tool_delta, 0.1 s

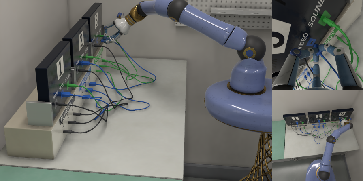R -147 668 2044, -76 65 4, 64 76 -8, 10, tips 0 -7 141, 15 2 145, -16 4 145. Base. Camera 1645, 0 42 91, 100 -1 0

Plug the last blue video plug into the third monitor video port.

R500498502501501500490t500500500i485497493m516498493
